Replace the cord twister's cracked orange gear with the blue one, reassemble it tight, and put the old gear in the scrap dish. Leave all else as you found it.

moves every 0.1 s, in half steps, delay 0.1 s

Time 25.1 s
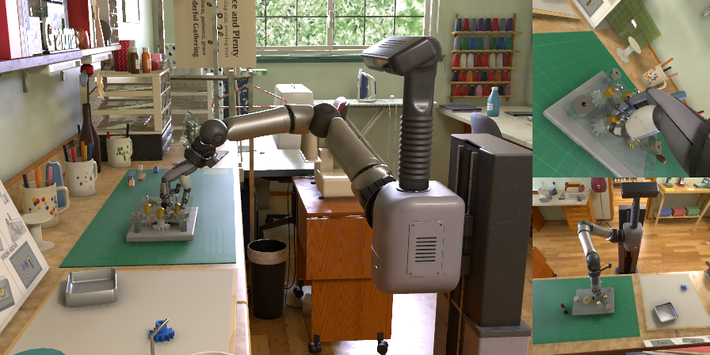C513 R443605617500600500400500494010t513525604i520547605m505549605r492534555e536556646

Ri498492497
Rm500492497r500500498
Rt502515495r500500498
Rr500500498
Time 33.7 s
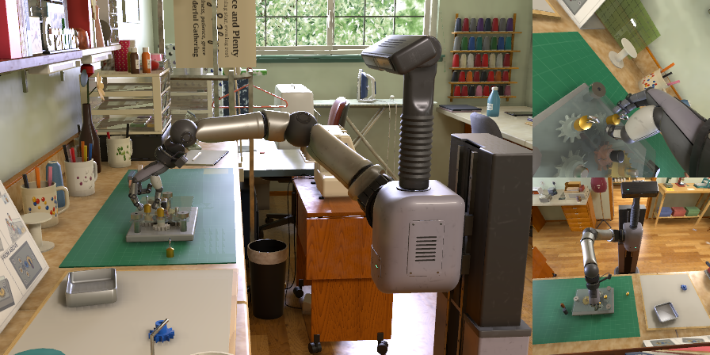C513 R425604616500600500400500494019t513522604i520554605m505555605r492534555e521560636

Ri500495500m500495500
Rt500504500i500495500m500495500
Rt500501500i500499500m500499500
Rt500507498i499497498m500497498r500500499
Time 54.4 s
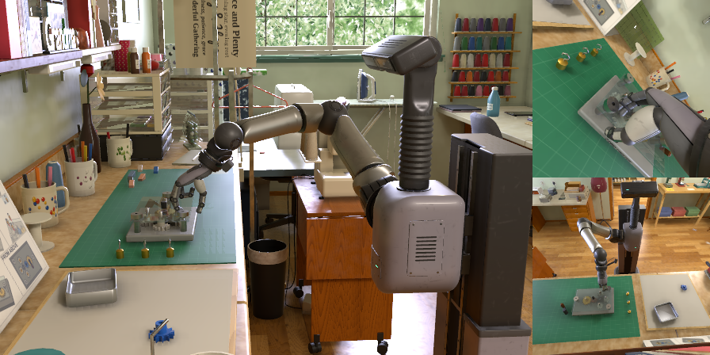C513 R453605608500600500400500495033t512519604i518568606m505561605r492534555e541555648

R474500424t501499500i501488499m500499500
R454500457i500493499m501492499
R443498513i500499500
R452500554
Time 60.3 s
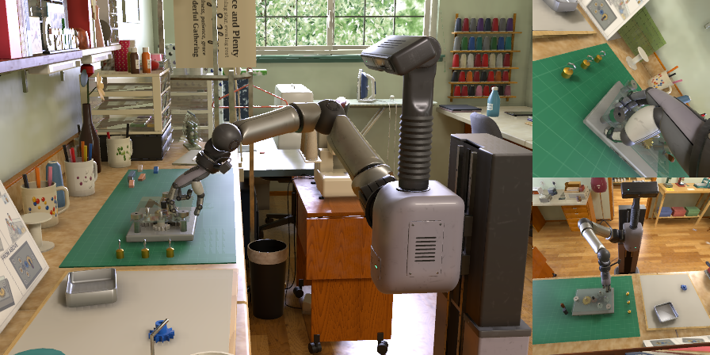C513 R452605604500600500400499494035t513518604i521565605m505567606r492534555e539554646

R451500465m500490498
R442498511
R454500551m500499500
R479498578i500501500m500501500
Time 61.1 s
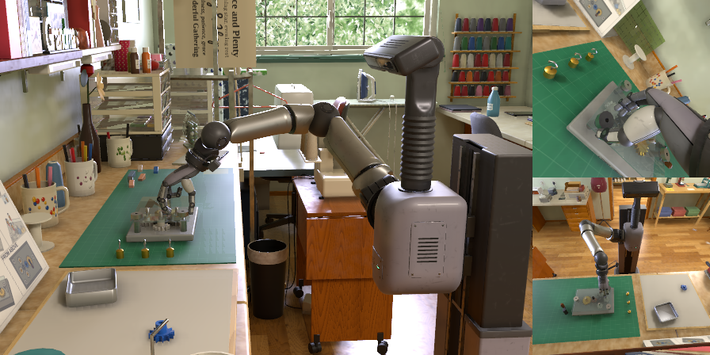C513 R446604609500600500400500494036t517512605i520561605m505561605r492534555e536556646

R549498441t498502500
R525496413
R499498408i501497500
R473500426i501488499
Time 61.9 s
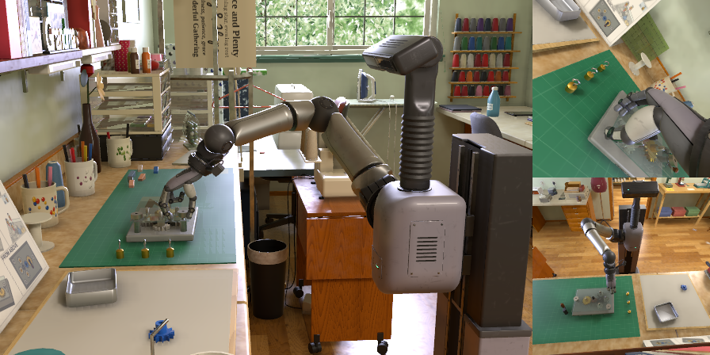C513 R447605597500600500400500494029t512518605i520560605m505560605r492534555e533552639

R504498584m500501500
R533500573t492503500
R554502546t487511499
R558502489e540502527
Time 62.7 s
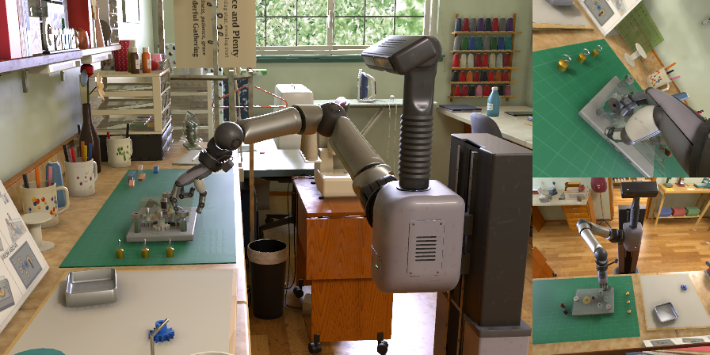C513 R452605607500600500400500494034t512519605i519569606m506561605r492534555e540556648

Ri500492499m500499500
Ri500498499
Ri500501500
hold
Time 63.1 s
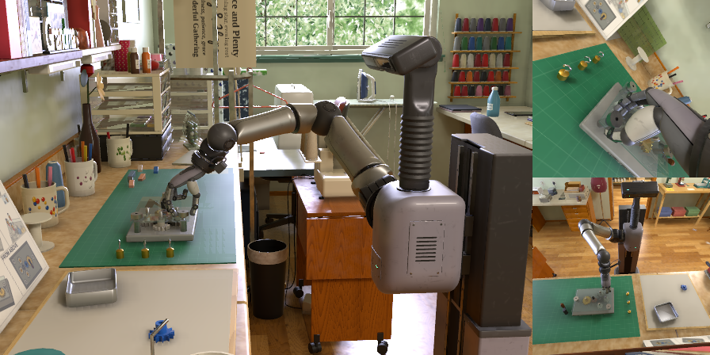C513 R449605604500600500400500494029t513518604i520559605m505561605r492534555e536555645

hold
R520500499
R537500496
R533500472
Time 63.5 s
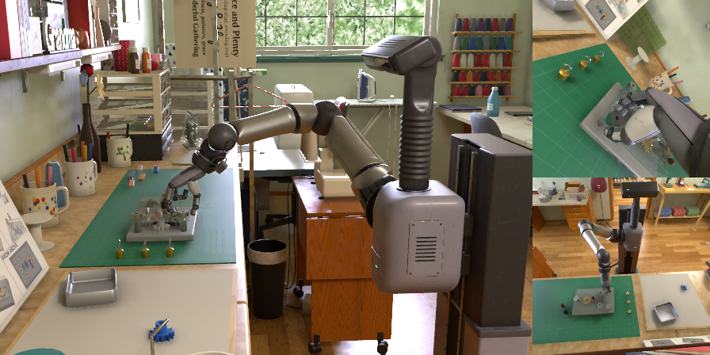C513 R450605604500600500400500494030t513518604i520561605m505561605r492534555e537555645

R512500446
R479500445i499495500m500492499
R451500465i500498500m500490498e449498461
R442498511m500496499
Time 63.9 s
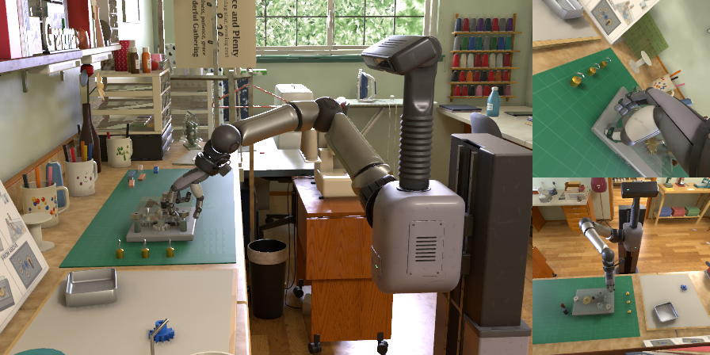C513 R451605597500600500400500494030t513518604i520561606m505561605r492534555e537552643

R453500553m499500500
R479500578m500501501
R505498585
R534500571
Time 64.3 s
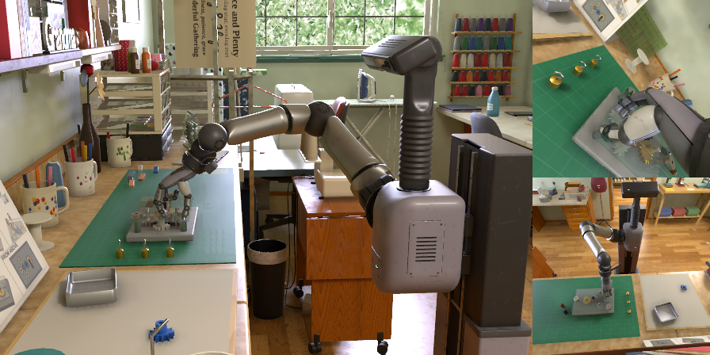C513 R444605604500600500400500494034t524513604i520560605m505560605r492534555e532555642

R554500546t489510500e553520550
R558502489t495506500
R547496440t498502500
R524496415t499500500
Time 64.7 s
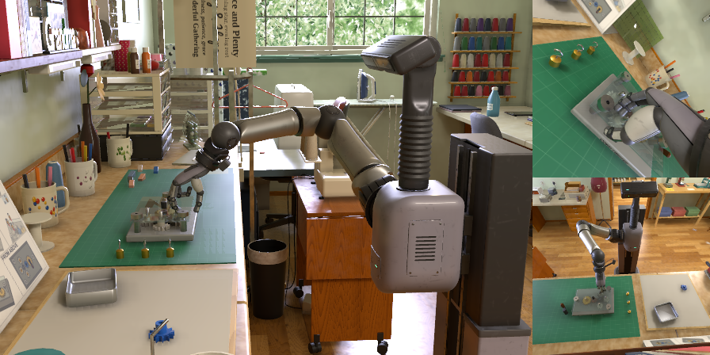C513 R452605610500600500400500494029t512518605i520560605m505560606r492534555e540558649

R499500408
R474500424i501489499
R452500456t501500500i500494499m501492498
R443498513i500499500e462514484
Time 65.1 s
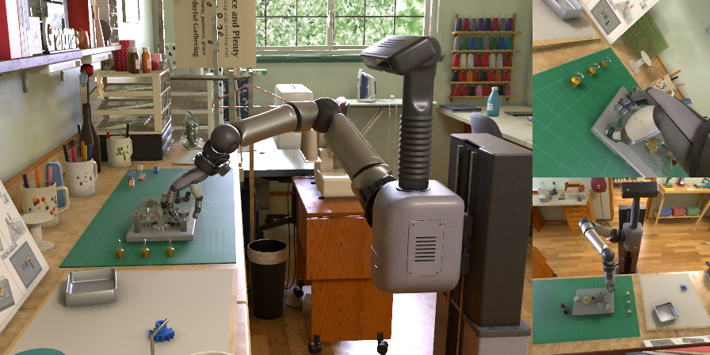C513 R451605597500600501400500494030t512518605i520560605m505562606r492534555e537552643

R454500554e482528512
R478500579i500501500
R504498584
R533500573t492503500
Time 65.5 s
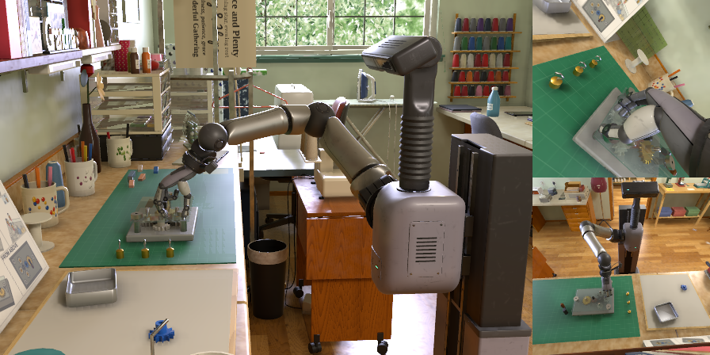C513 R444604603500600499400500494034t525514605i520560605m506560605r492534555e532555642

R554504548t486509499
R557502490t493507499
R546496446t498502499e516488501
R507496442
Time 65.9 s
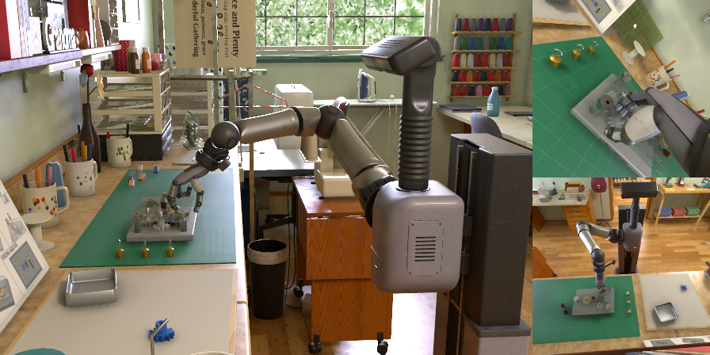C513 R452605610500600500400500494029t512518604i520560605m506560605r492534555e540558649

R476498460t501499500
R474500478i501490499
Ri500493499
Ri500498500
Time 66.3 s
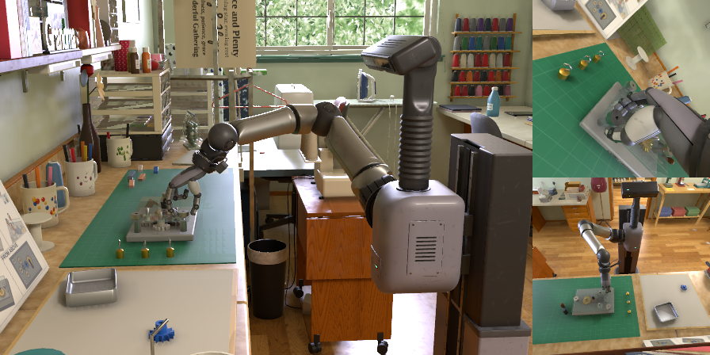C513 R449605604500600500400500494030t512518604i520560605m506560605r492534555e537555646

Ri500501500
hold
hold
R520498499
R537500496
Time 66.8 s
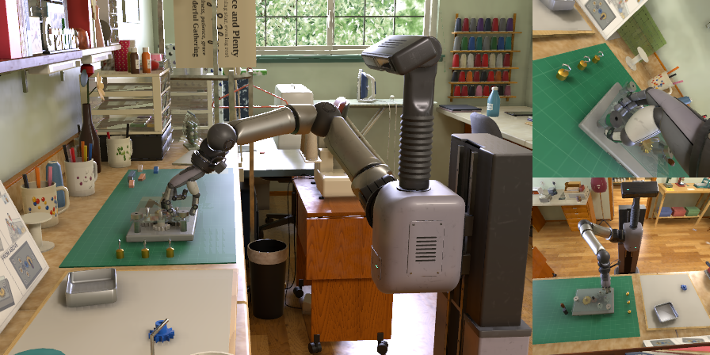C513 R449605604500600500400500494030t512518604i520560605m506560605r492534555e536555645

R533500472
R512500446i499498500
R480500443i499495500
R451500465m499491498e452498460
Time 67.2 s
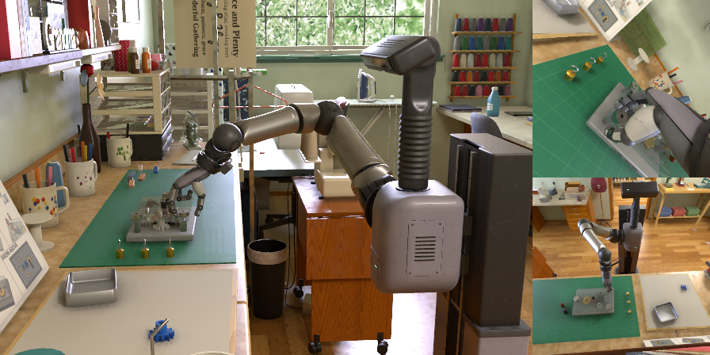C513 R452605601500600500400500494034t512518604i520562605m506568606r492534555e538554645

R442500511m499497499
R453500553m500500501
R479498578m500501501
R505496585
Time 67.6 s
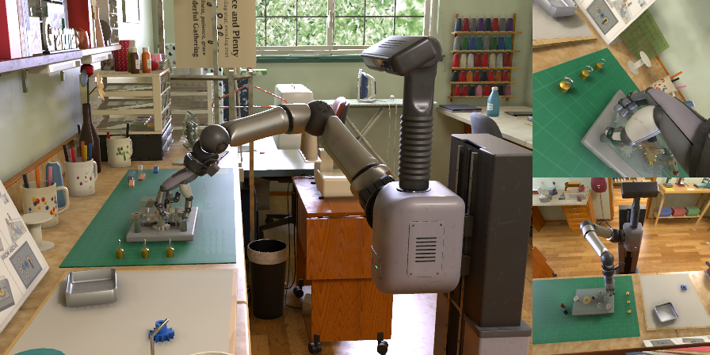C513 R444605600501600500400501494030t514517604i520560605m505560605r492534555e532555641

R533500573t492504500
R553504547t487511500e552520552
R558502489t495507500
R549496441t498502500
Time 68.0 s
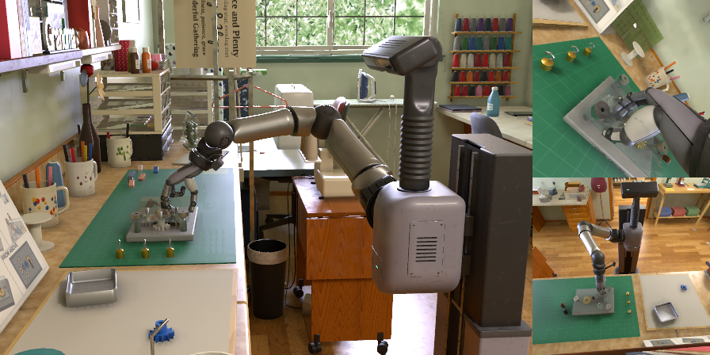C513 R448605612500600500400500494031t514517605i520560605m505561605r492534555e538558648

R524496415
R500500406t501499500i501498500
R475500423i501488499
R452500456m501492498
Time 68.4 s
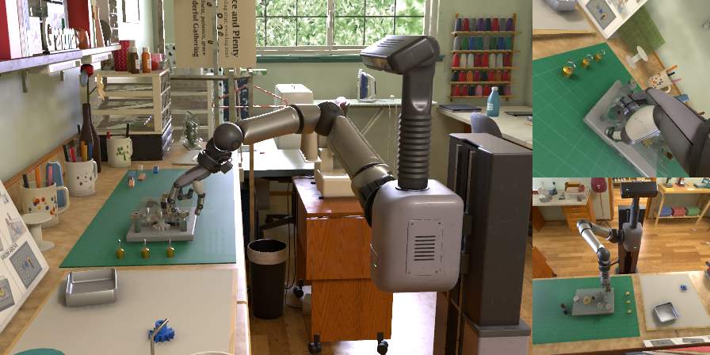C513 R452605602500600500400500494035t512519605i520565606m504568607r492534555e538554646

R443498513i500499500e462516484
R453502555m500499500
R478500579
R504498584
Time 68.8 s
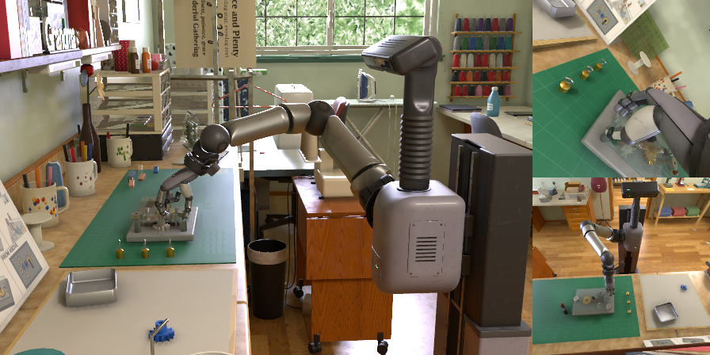C513 R445605600500600500400500494029t514518605i520560605m505560605r492534555e532555641

R533500573t492503500
R553502547t486510499
R558502489t494507499e540504527
R546498446t498502500e516490501
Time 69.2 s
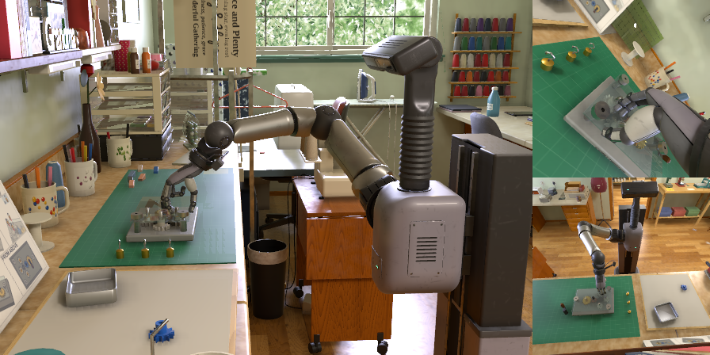C513 R448605612500600499400500494031t514516605i520560606m505560605r492534555e538558648

R509496443e486484481
R476498460t501499500
R473500475i501490499
Ri500492499
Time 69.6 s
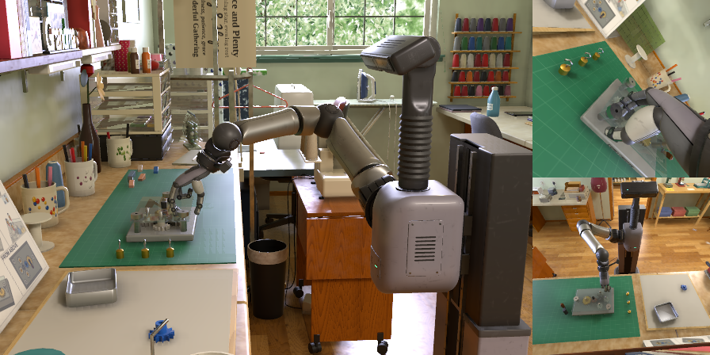C513 R451605605500600500400500494032t512518605i520566606m505561605r492534555e538556647

R494498498i500498500
Ri500501500
hold
hold
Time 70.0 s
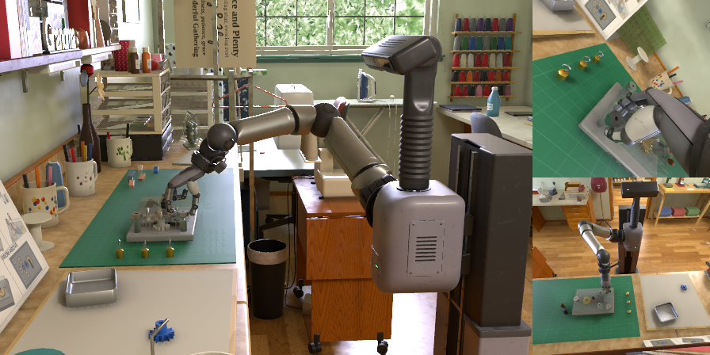C513 R449605604500600500400500494029t512518604i520560605m505560605r492534555e536556646

Rt500505500i500495500m500495500
hold
Ri500495500m500495500
Rt500499500i500499500m500495500
Rm500497500
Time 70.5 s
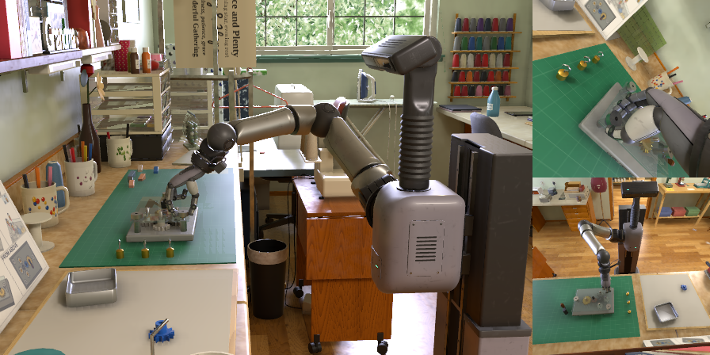C513 R449605604500600500400500494023t512521605i520557606m505556606r492534555e536556646

Rt501506499i499496499m500498499
Rt501512498i499494499m500497498r500500498
Rt501510498i499496499m500498498
Rt501510498i499495499m500497499r500500497
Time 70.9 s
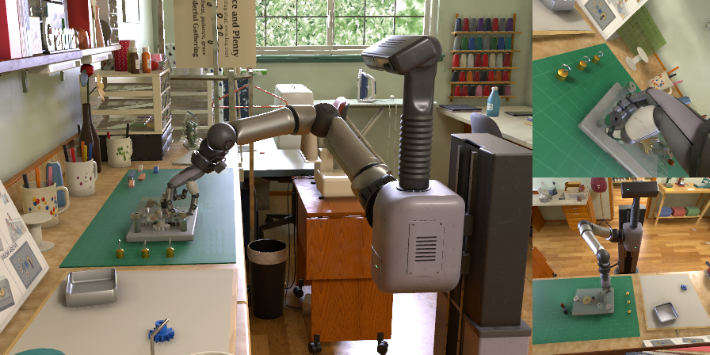C513 R449605604500600500400500494021t512521604i520555605m505555605r492534555e536556646

Rm500496498
R501494498i499494498r500500498
R501482498t501510497m500495498r500500498
R501472498r500500498
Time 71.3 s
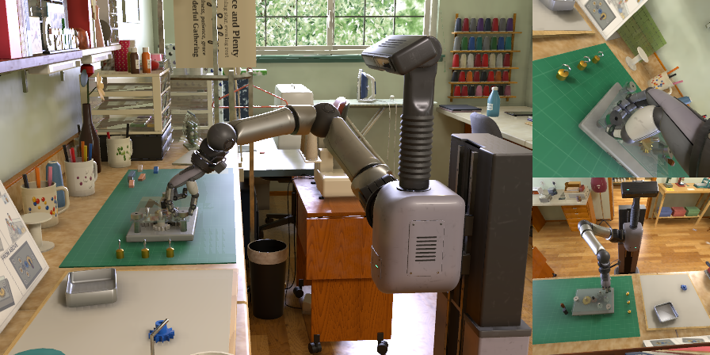C513 R449605604500600500400500494020t512522604i520556606m505555605r492534552e536556646

R501464498t501511497m500496499r500500498
R497466479r500500498
R488474446r500501498
R479502416i499493498m500495498
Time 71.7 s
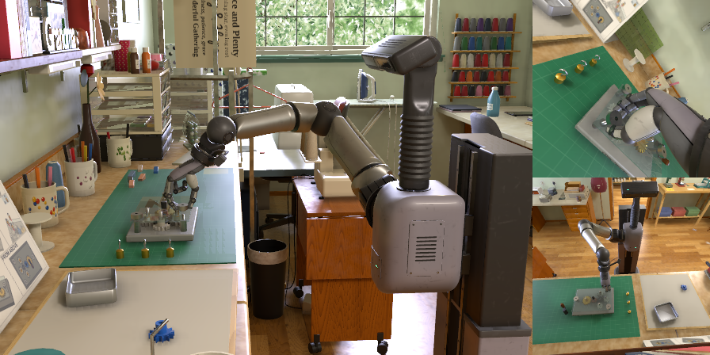C513 R449600604500600500400500494020t512522604i520556605m505555605r492534549e536555645

R475542404t502512497e448488441
R478576418r500501499
R488596446
R495590472t502514496m500495498
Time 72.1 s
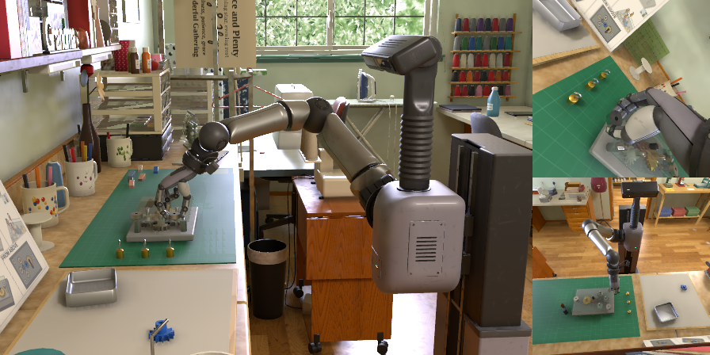C513 R445604590500600500400500494020t512522604i520555605m505554605r492535548e529552636

R501572488r499501499
R501546496
Ri499492498
R503508499
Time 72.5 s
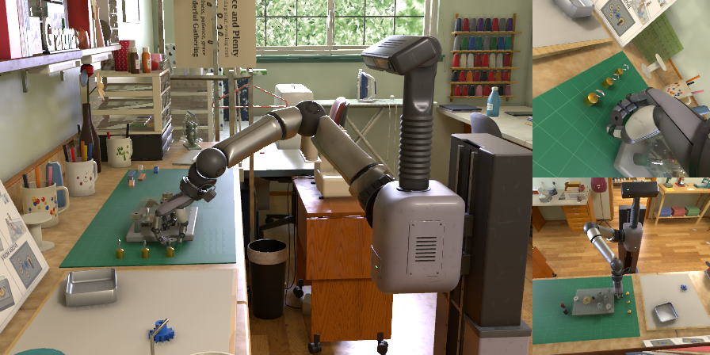C513 R444617587500600500400500494020t512523604i520556605m505554605r491536547e525553633

hold
hold
hold
Rt501510498i499494499m500496499
Rt500503500i500498500m500499500
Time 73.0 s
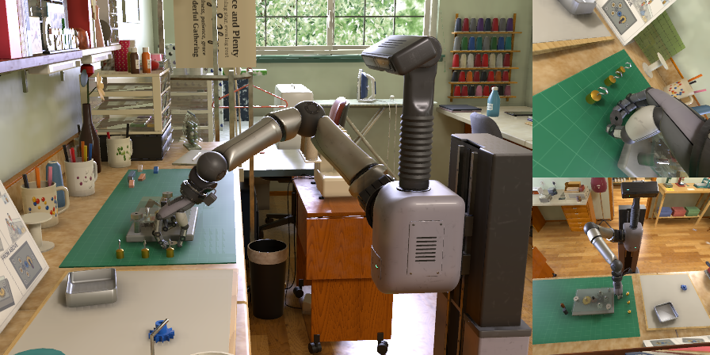C513 R444619587500600500400500494020t512523604i520556605m505554605r491536547e525553633

Rt500499500i500501500m500501500
Rt500498500i500502500m500502500
Rt500497500i500503500m500503500
Ri500503500m500503500
Rm500503500
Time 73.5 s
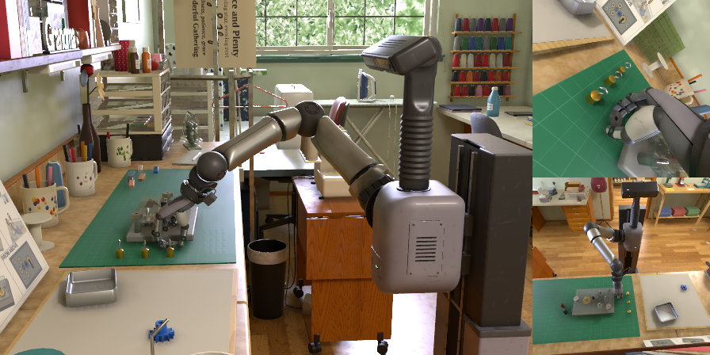C513 R444619587500600500400500494024t512520604i520558606m505557605r491536547e525553633

Rr500499504
Rm500502500
Rr500499504
Rr500499504
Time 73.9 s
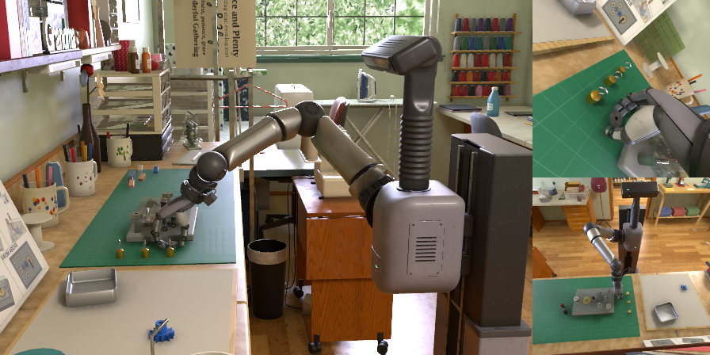C513 R444619587500600500400500494028t512519604i520560606m505560605r491535549e525553633

Rr501499504
R501494498r501499504
R501470498
R497438501e511494505
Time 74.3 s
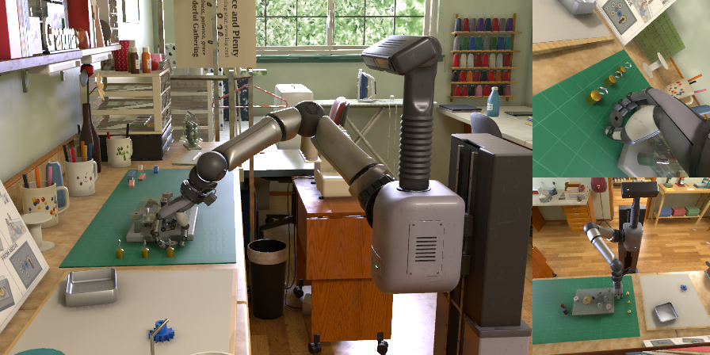C513 R444619587500600500400500494029t512519604i520560606m505561605r492534554e525553633

R488406511e513494506
R472392527e507498504
R448404552e492508502
R425430572e473522497
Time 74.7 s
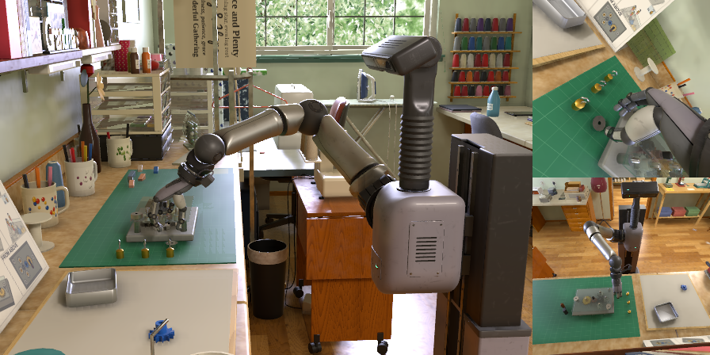C513 R442606589500600500400500494029t512519604i520560606m505561605r492534555e527552634

R409462588e458536491
R406486593e450546485
R420506579
R442516557
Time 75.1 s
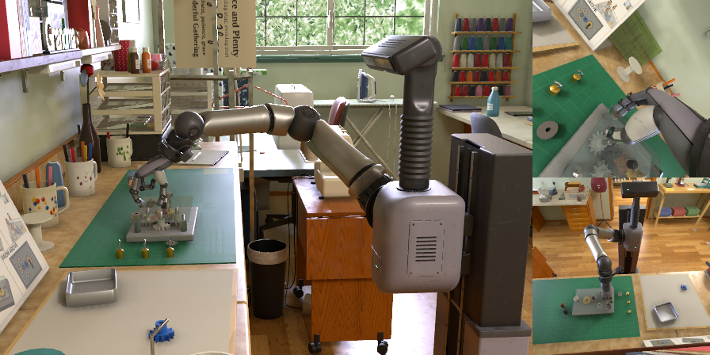C513 R429597602501600500400501494029t512519604i520560606m505561605r492534555e521557632

R469516532
R487508515
hold
R500498500
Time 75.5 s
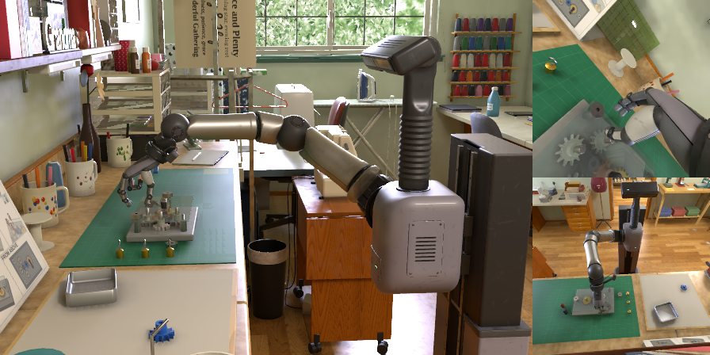C513 R421600610501600500400501494029t512519604i520560606m505561605r492534555e516562631

hold
hold
R517520497
R531536494
R536536471
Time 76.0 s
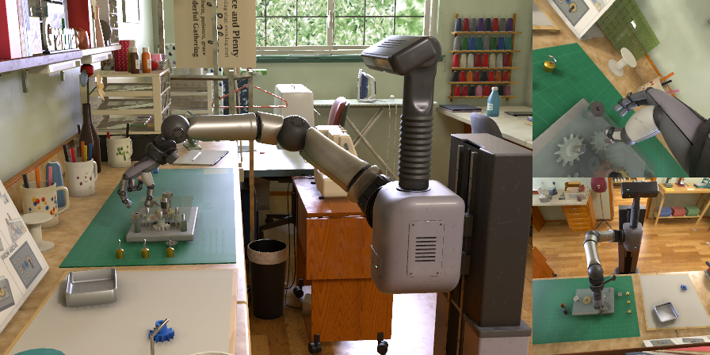C513 R422602610500600500400500494029t512519604i520560606m505561605r492534555e516562631

R532520442
R517506417
R500500403
R474500410
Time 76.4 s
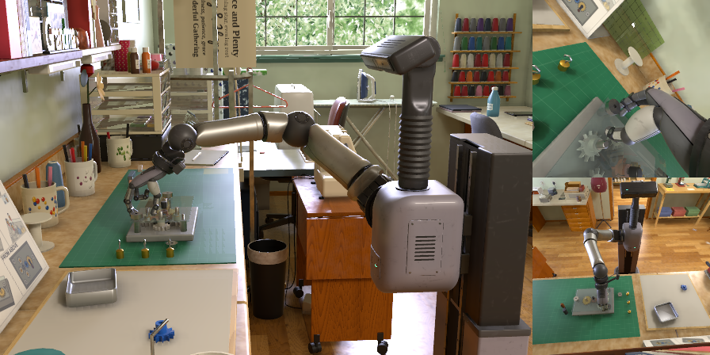C513 R425605604499600500400499495035t512519604i518571606m505562606r492534555e519560633

R453498444i501490499m501494499
R446496509i500498499m501495499
R454502558m500499500e472542495
R479500582i500501500e495530525
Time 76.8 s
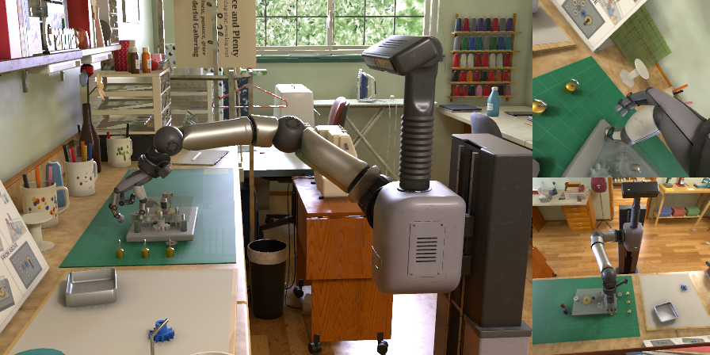C513 R418605596500600500400500494029t512518604i520559605m505560605r492534555e513561623

R505498585t499500500e513516545
R535498574t492502500e538494562
R557500551e554480567
R559500499t489508499
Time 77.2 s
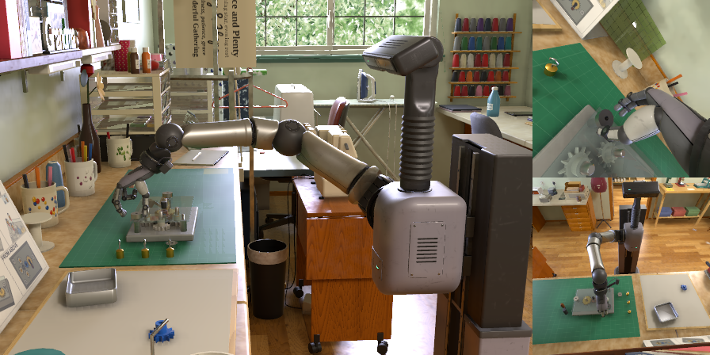C513 R419605608500600500400500494033t518514605i520560605m505561605r492534555e513565628

R550498444t496503499
R525496413t499501500
R501498405
R474498417i501489499
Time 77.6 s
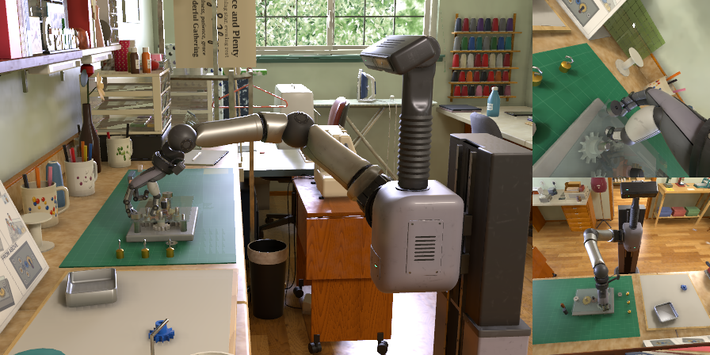C513 R425606604499600500400499495035t512519604i519570606m504563606r492534555e519560633

R453496449i500490499
R446496509i500498500m501495499
R455502556m500499500
R480500580i500502501
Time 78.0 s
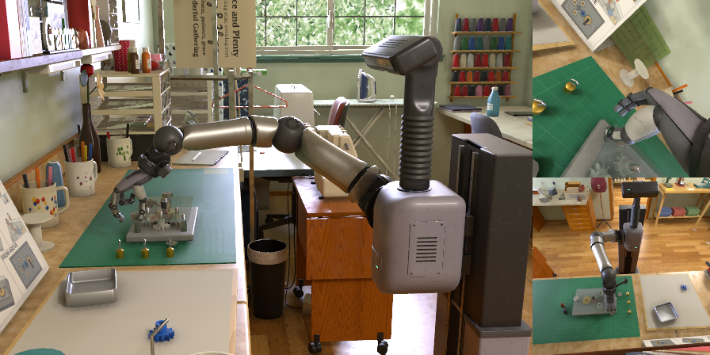C513 R418605597501600500400501494029t513518605i520559605m505560605r492534555e513562623

R505496585i500501500e513516545
R535498574t491502500i500501500
R557500551t485503500
R559500499t487508499
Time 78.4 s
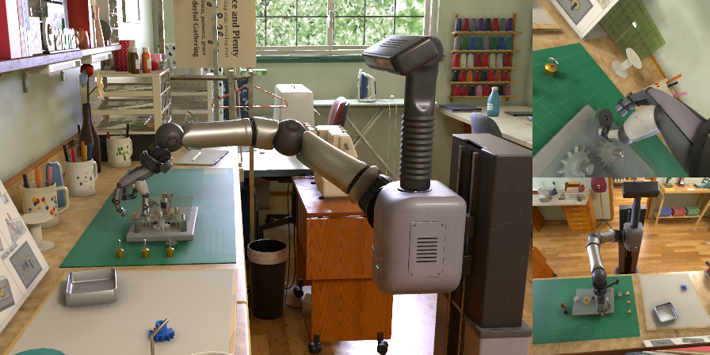C513 R419605608500600500400500494033t517514605i520560605m505561606r492534555e513565628

R550498444t497502499
R525496413
R501498405t502499500
R474498417i502489499
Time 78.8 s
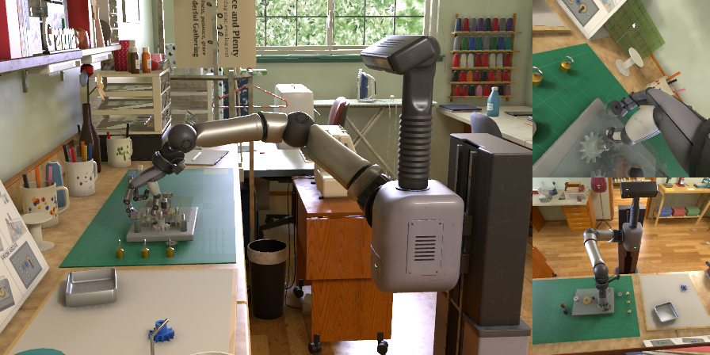C513 R425605604499600500400499495036t511518604i518571606m504563606r492534555e519560633

R453498449i501490499m501493498
R444496508i500498500m501495499
R453502555e473540494
R480500580m501500500e495530525
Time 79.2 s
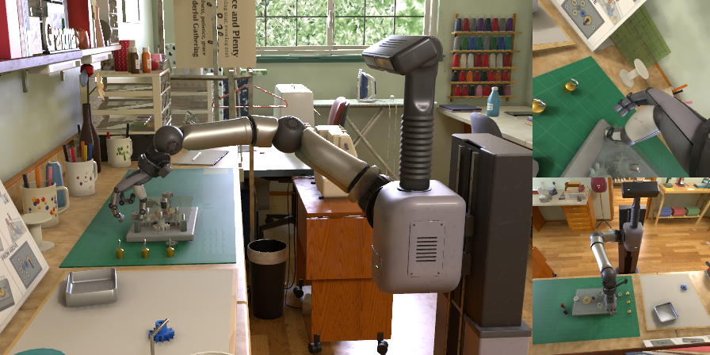C513 R418605597500600500400501494029t512518604i520559605m505560605r492534555e513562623

R505498585t499501500i500501500
R535498574t492503500
R556498552
R558500496t488511499
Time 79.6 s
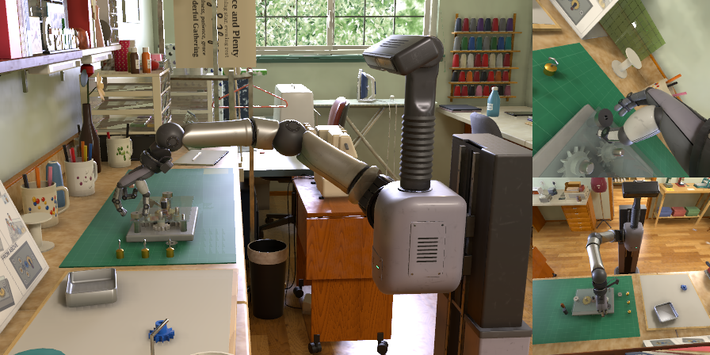C513 R419605608500600500400500494034t517514605i520560605m506560605r492534555e513565628

R550498444t496503499
R525496413t499500500
R501498405
R473498419i502489499
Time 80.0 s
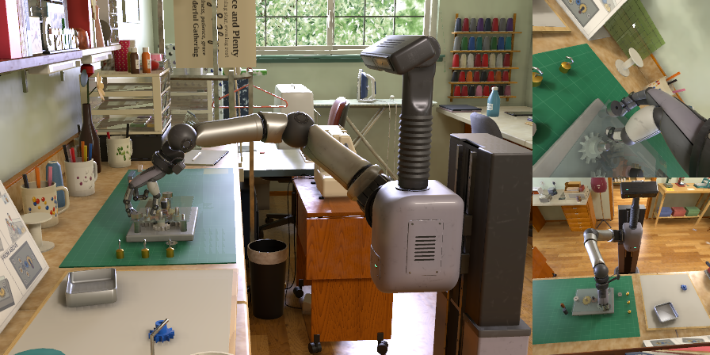C513 R425605604499600500400499495035t512519604i518570606m505563606r492534555e519560633

R453498449t501500500i501490499m501493499
R446496509i500498500e457540467
R456502555
R480500580i500502500
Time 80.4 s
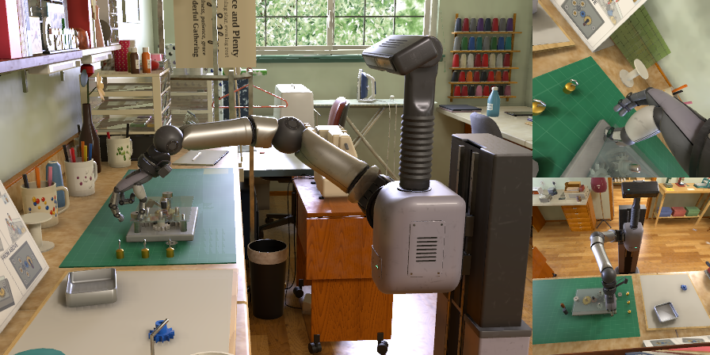C513 R418605596500600500400500494029t512518605i520559605m505560605r492534555e513562623

R505496585
R535498574
R557500551t486504500
R559500494t488508499
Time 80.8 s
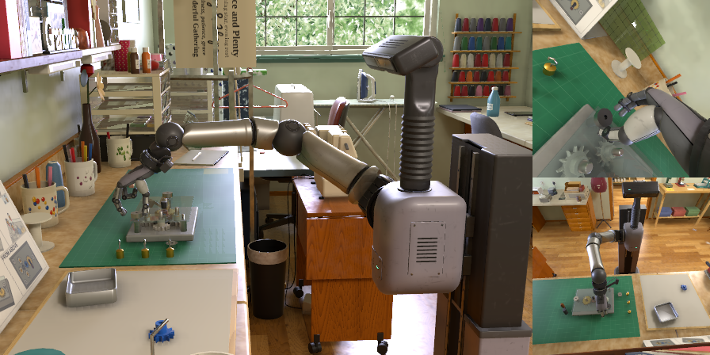C513 R419605609500600500400500494033t516515605i520561605m505560605r492534555e513565628

R548498443t497502499e527476513
R525496413t500501500
R501498405t502499500
R474498417i501489500
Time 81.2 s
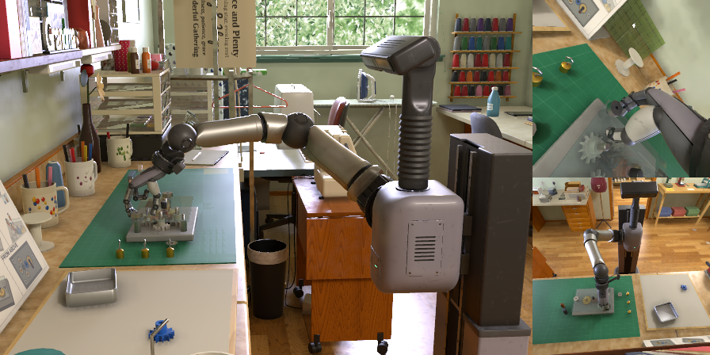C513 R425605604499600500400499495035t511518604i519570606m504563606r492534555e519561633

R454496447i501490499
R446496509i500498500
R453502555
R480502580
